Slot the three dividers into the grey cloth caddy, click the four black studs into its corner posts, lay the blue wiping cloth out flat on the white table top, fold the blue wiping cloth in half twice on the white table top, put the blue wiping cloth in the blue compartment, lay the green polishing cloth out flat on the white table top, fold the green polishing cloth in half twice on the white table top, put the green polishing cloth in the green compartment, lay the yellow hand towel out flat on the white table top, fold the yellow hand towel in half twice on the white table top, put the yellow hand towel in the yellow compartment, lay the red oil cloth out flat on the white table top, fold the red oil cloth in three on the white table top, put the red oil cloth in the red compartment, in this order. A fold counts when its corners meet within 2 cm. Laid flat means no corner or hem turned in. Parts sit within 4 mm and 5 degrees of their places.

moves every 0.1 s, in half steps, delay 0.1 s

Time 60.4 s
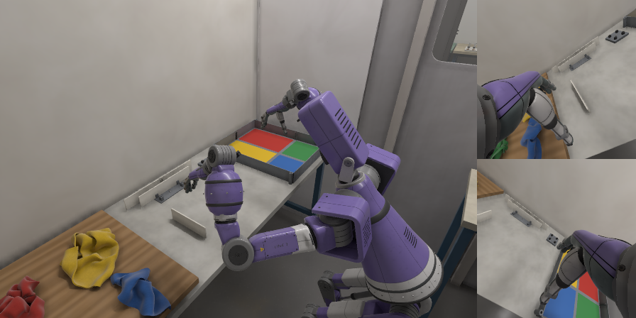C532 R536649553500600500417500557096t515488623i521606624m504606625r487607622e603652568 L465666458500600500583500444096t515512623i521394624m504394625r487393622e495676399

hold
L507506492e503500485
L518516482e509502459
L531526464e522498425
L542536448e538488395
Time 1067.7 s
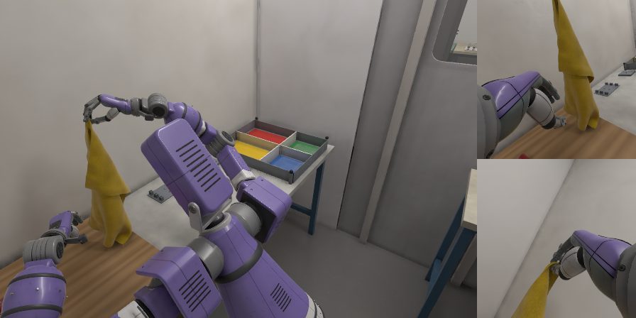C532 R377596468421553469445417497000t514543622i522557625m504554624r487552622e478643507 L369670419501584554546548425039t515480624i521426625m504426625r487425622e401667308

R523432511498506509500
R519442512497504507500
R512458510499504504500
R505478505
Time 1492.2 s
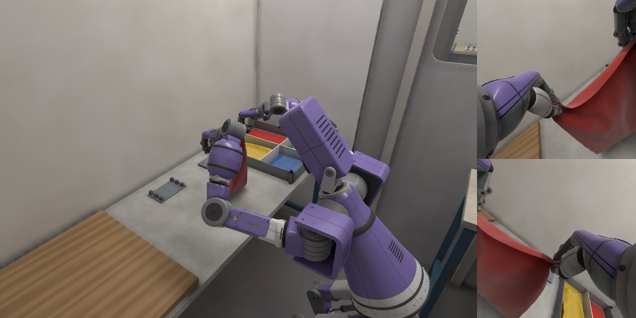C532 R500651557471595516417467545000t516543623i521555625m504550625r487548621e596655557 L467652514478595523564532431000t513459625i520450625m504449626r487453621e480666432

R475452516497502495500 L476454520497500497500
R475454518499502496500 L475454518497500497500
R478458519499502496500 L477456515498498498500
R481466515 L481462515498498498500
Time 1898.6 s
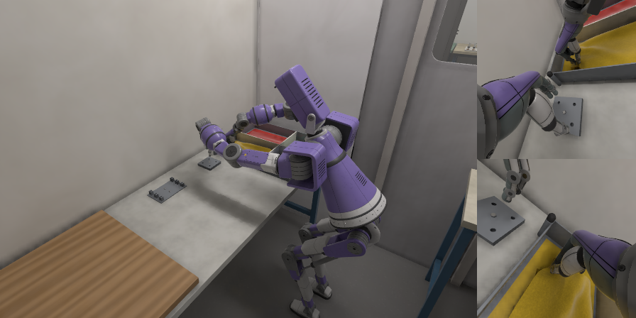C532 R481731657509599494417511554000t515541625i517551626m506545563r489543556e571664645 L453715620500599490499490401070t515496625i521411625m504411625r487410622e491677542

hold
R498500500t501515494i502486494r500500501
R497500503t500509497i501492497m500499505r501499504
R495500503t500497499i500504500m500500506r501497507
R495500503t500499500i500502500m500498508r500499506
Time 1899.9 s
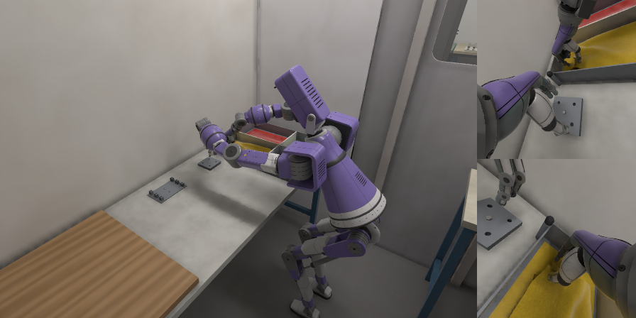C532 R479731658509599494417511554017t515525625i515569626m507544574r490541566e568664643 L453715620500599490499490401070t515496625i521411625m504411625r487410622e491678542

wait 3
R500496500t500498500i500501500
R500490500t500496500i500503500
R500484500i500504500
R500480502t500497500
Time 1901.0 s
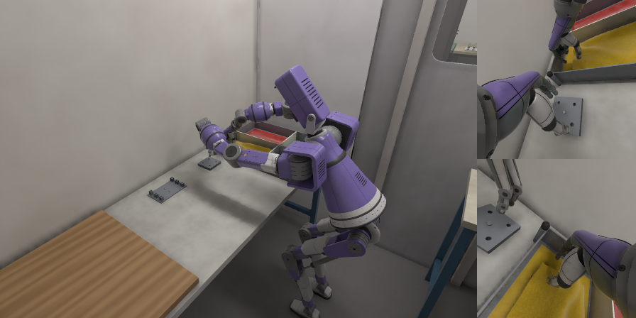C532 R479726659509599494417511554026t515519624i515575625m507544574r490541566e569662643 L453715620500599490499490401070t515496625i521411625m504411625r487410622e491678542

R520474514500504500500t500493500i500507500
R526472517t500498500i500502500
R528474516500504500500t500493500i500507500
R528476516500504500500t500498500i499502500
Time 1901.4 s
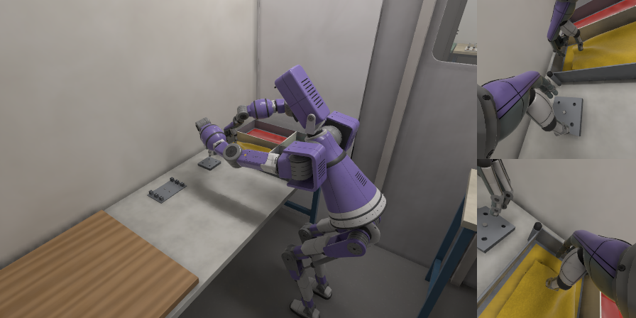C532 R483720661509599494418510556034t515513624i515581625m507544574r490541566e573658646 L453715620500599490499490401070t515496625i521411625m504411625r487410622e491678542

R523484511500504500500t500493500i499507500
R516488507t500494500i500506500
R507494505
R502498502
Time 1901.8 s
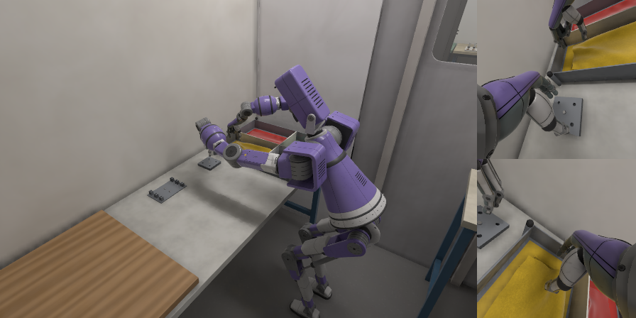C532 R488716664508600494419510558044t515507624i515587625m507544574r490541566e578656649 L453715620500599490499490401070t515496625i521411625m504411625r487410622e491678542

hold
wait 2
Rt500498500i501503500m499500504r500499501
Rt500493500i502508500m499501520r500498514
Rt500488500i504510501m498528544r498512541
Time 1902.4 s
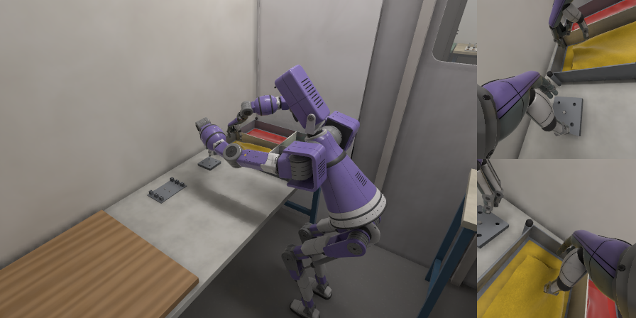C532 R488716664508599494419510558049t515503624i516591625m506543577r490540567e579656649 L453715620500599490499490401070t515496625i521411625m504411625r487410622e491678542

Rt500486499i505510500m498554545r497544553
Ri504508499m499553528r497561540
Rm500536508r499550515
Rm500517500r501528500
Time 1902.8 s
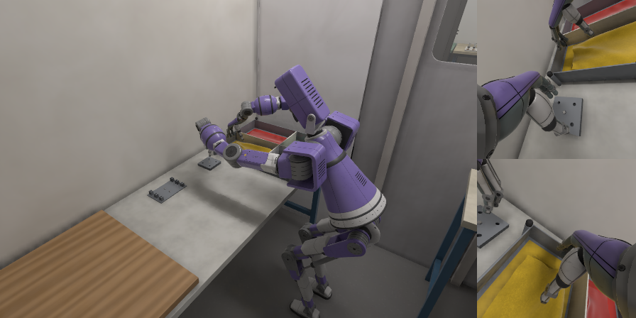C532 R488716664508599494419510558095t515489623i521603625m504595626r487587624e579656649 L453715620500599490499490401070t515496625i521411625m504411625r487410622e491678542

Ri500502499r501513498
hold
Rt500504501i500498500m500496499r500498500
R496504501500496498500t500508502m500499500e495496495
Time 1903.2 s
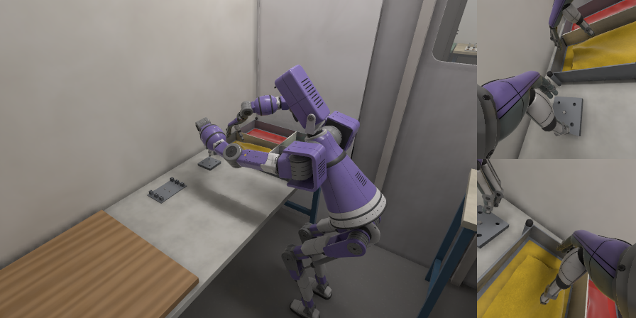C532 R488716664508599494419510558096t515488623i521602625m504606626r488607622e579656649 L453715620500599490499490401070t515496625i521411625m504411625r487410622e491678542

R492508500498494498500t500504501i500502499r500499500
R489510498497490497500t500506500i500499499m500496500r500496500
R487514499497488497500t500508500i500494499m500489500r500491500
R485514499499488496500t500511500m500489500r500489500
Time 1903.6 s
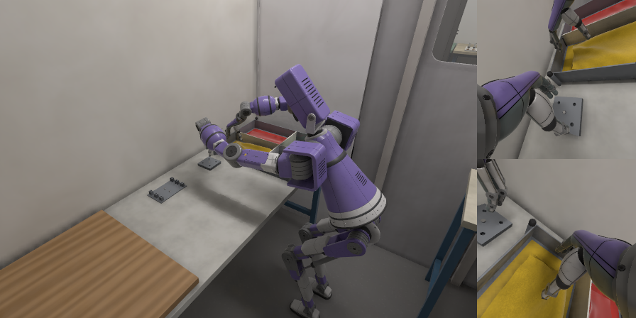C532 R486718664511599493416513553088t515496625i521596627m504602625r488601622e577656648 L453715620500599490499490401070t515496625i521411625m504411625r487410622e492677542

R487514497499488496500t500511500m500488500r500489500
R489514498497490497500t500511500i500494499m500488500r500489500
R494518499497494495500t500512500i500490500m500488500r500489500
R496520501497496495500t500510500i500489500m500488500r500489500
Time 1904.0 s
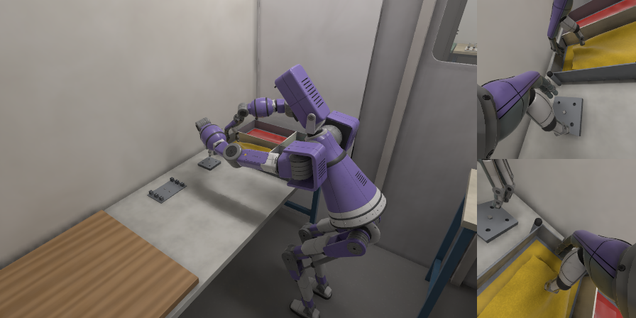C532 R484721664514599492413516546062t515510625i521588626m504586626r488586622e573660646 L453715620500599490499490401070t515496625i521411625m504411625r487410622e492677542

R497522503497496495500t500508500i500489500m500493500r500490500
R494522501497496495500t500502500i500496500m500494500r500495500
R494518501499498496500t500502500i500495500m500495500r500495500
R496514501499498496500t500500499i500498500m500499500
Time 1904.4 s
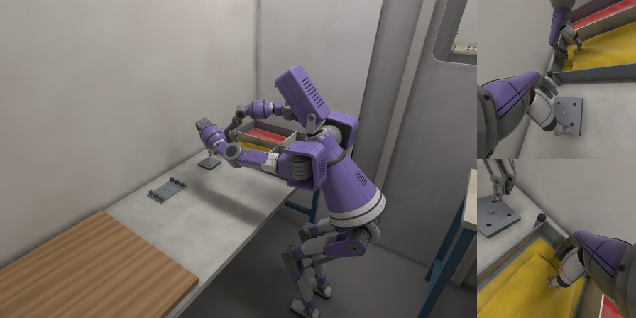C532 R483726664519598490412521543044t515518625i521577626m504576626r488576622e569664643 L453715620500599490499490401070t515496625i521411625m504411625r487410622e492677542

R498508502t500506499i500495499m500499499
R500506502500500498500t500502500i500497500m500499500
Rt500504500i500497500m500497500
Rt500499500i501500500m500499500
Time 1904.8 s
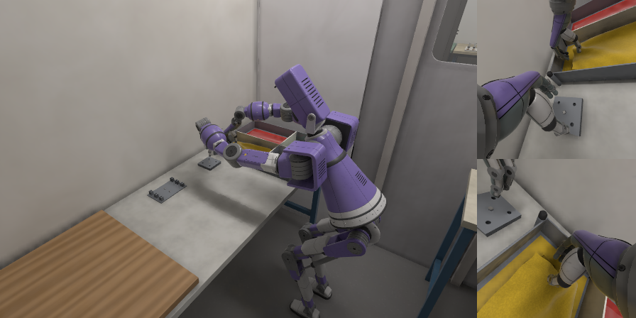C532 R483727664521597490413523543037t515521624i520573625m504574625r488573622e566665641 L453715620500599490499490401070t515496625i521411625m504411625r487410622e492677542

Rt500499500
R500500498
R499502494500500502500
R498504490501500504500
R497506486503498503500
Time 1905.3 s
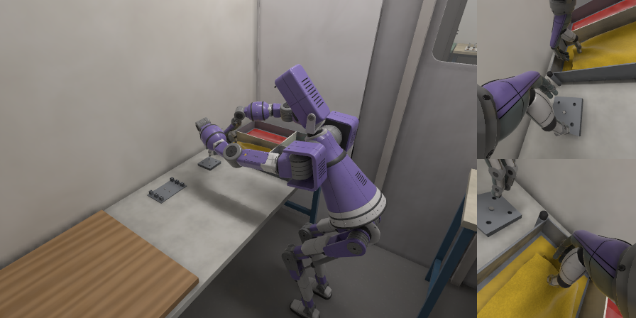C532 R483728663520597490413522543037t515521624i521573625m504573625r488573622e567665642 L453715620500599490499490401070t515496625i521411625m504411625r487410622e492677542

R497506484503498505500
R495506487501498506500
R496508491t500499500r500501500
R496512493500500498500
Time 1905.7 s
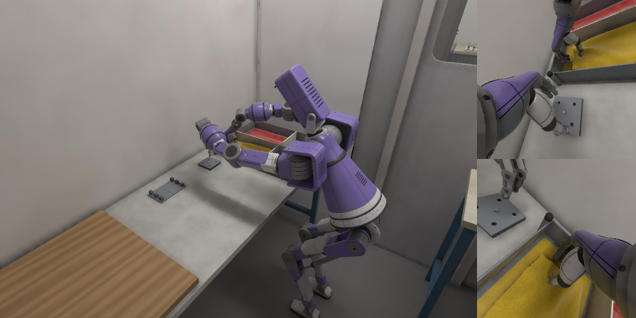C532 R482729661517598492411518542037t515521624i521573625m504573625r488573622e569665643 L453715620500599490499490401070t515496625i521411625m504411625r487410622e492677542

R497512497496500493500
R498512500496500491500
R498510500495500489500r500497500
R502506498495498489500t500505500i499498500m500499500
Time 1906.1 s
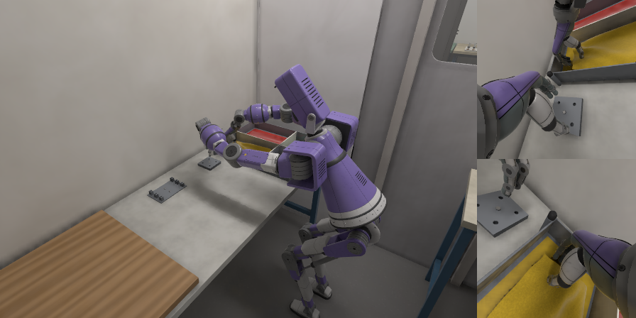C532 R481731660521597490412523542038t515520624i521573625m504573625r488574622e566667641 L453715620500599490499490401070t515496625i521411625m504411625r487410622e492677542

R503502495496496491500t500501500i500499500r500498500
R505498497t500504500i500496500m500495500r500495500
R505496497500496500500t500504500i500496500r500494500
R505494497501496504500i500496500m500495500
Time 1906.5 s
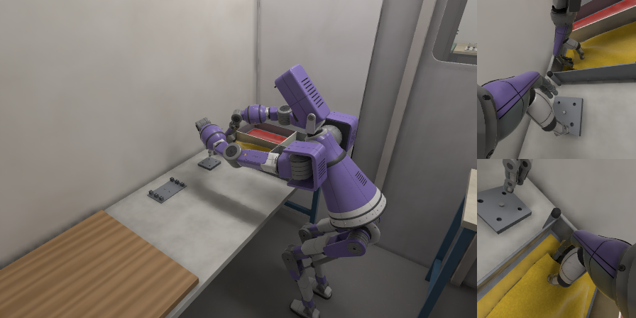C532 R482732659527596488413530539034t515523624i521571625m504571625r488571622e562669638 L453715620500599490499490401070t515496625i521411625m504411625r487410622e492677542

R503496497501498504500t500504500i500496500m500496500
Rt500501500i500499500m500499500r500497500
R500500500t500505499i500497500m500499500r499496500
Rt500502500m500499500r499500500
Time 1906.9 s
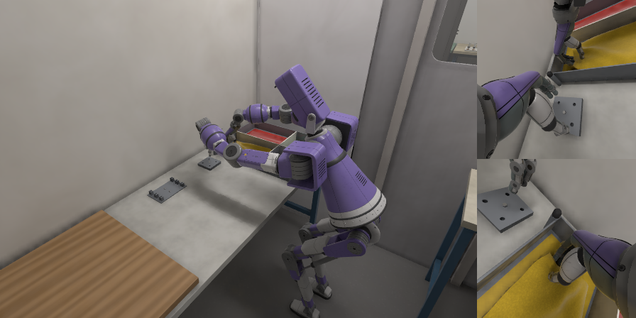C532 R483731658525596489412528538024t515527624i521567625m504566625r488565622e565668640 L453715620500599490499490401070t515496625i521411625m504411625r487410622e492677542

Rt500504499r500498500
Rt501508498i500495499m500496499r500497500
Rt501512497i500493498m500495499
R500500500503500503500
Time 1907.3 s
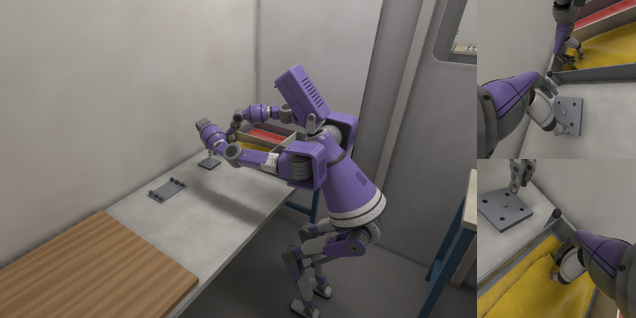C532 R483731658525596489412528538017t515532623i521564625m504565625r487562622e565668640 L453715620500599490499490401070t515496625i521411625m504411625r487410622e492677542

R500500500504500507500i500496499m500497499r500498500e517486513
R502498502505502513500r500498500
R505498503507502515500t500502500i499498500m500498500r500498500
R506498501507500515500t500503500i499498500m500498500r500498500
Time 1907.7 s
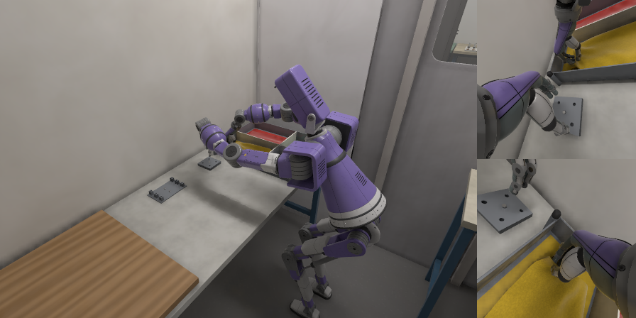C532 R483731659520598492411522539003t516541621i521558624m504560624r487559622e568665643 L453716620500599490499490401070t515496625i521411625m504411625r487410622e491677542

R506498499506500517500t500503499i500497499m500498500
R503498497506502517500t500504499i500496499m500497500r500498500
R503500497505502515500t500504499r500498500
R506498499505500513500i500496499m500497499
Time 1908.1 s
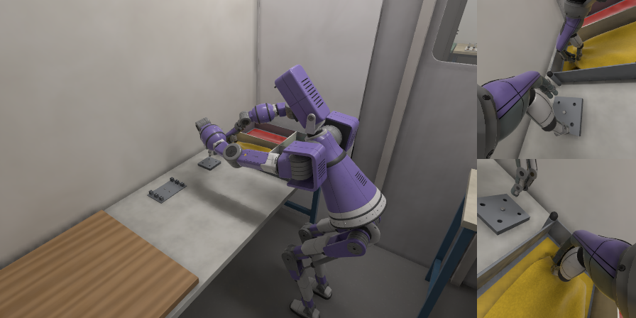C532 R483731659508600497409508541002t516542621i521557624m504559625r487557622e575663648 L453715620500599490499490401070t515496625i521411625m504411625r487410622e491677542

R508500498505500511500t500505499i500495499m500497499r500498500
R507500496505500511500t500506498
R507500496505500511500m500496499
R505500497504498507500i500494498r500499500
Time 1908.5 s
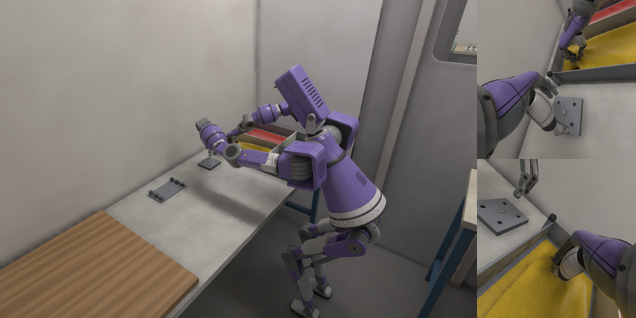C532 R484731658498600501409498541001t516542622i521557624m504558625r487555622e580663650 L453715620500599490499490401070t515496625i521411625m504411625r487410622e491677542

R503502497503498503500t500507498m500496499
R502502498500500502500
Rr500499500
Ri499494498m501496498
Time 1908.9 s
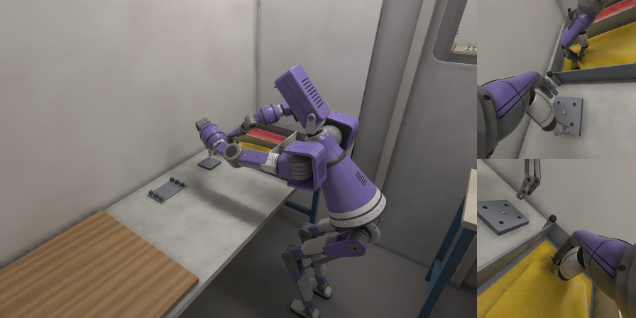C532 R485731658494600503409493540000t517542622i521557624m504558625r487554622e582663652 L453715620500599490499490401070t515496625i521411625m504411625r487410622e491677542

hold
Ri499493498
hold
Rt500508497r500499500
Rm500495498
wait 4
R500498502500502498500
R500496502497504497500
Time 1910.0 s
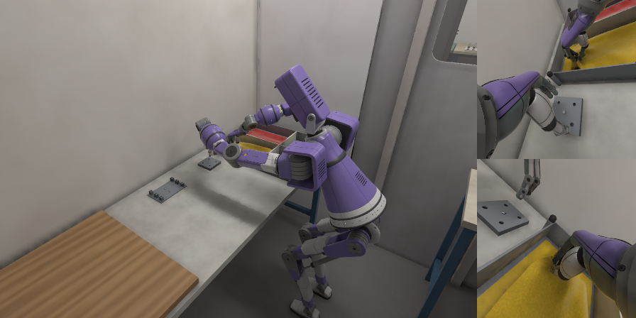C532 R485731658494600503409493540000t516542623i521556625m504557625r487552622e582663652 L453715620500599490499490401070t515496625i521411625m504411625r487410622e491677542

R501494504496506493500
R501494506495508489500
R499492506495510489500
R499492506496510491500e483486489
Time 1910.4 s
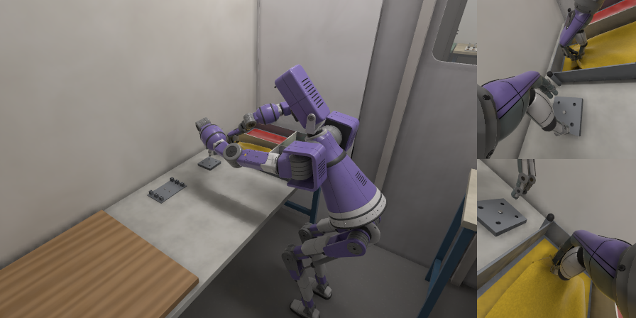C532 R485730659500600500410499544000t516542623i521556625m504557625r487552622e581662651 L453715620500599490499490401070t515496625i521411625m504411625r487410622e491677542

R501496506496506493500
R503498505
R504502507
R504504507
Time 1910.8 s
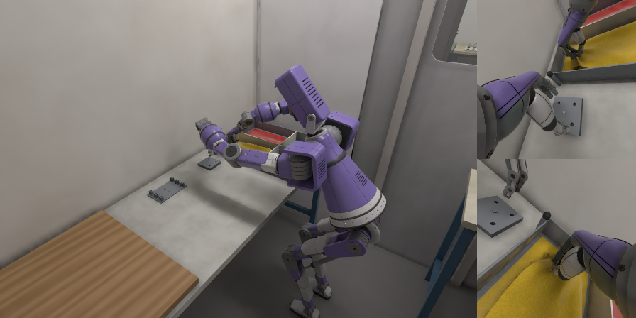C532 R486729660505600497413505549000t516541623i521556625m504557625r487552622e578660649 L453715620500599490499490401070t515496625i521411625m504411625r487410622e492677542

R504506507
R503506505
R501506504
R500506502
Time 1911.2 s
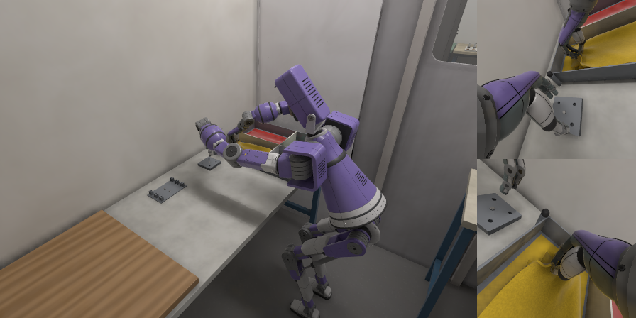C532 R487730661505600497413505548000t516541623i521556625m504557625r487552622e579661649 L453715620500599490499490401070t515496625i521411625m504411625r487410622e492677542

R500506500
R500506500
hold
hold
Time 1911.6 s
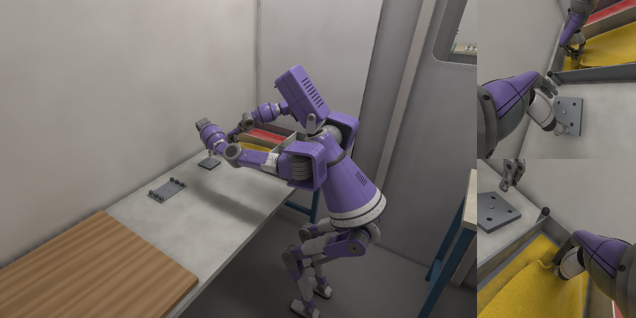C532 R487731661505600497413505548000t516541623i521556625m504557625r487552622e579662649 L453715620500599490499490401070t515496625i521411625m504411625r487410622e492677542

hold
R500502500
R500504500
R500506500
R500506500
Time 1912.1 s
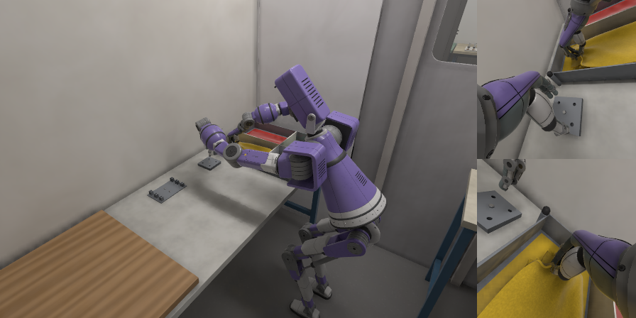C532 R487732661505600498413505548000t516541623i521556625m504557625r487552622e579662649 L453715620500599490499490401070t515496625i521411625m504411625r487410622e492677542

R500504500503500505500t500508498
R498504500506500509500t500507498i500494498m500496499
R497500503507500515500t500504499i500496499m500498499r500502500
R495500503508500517500t499497500i500501500m500502500r500506500
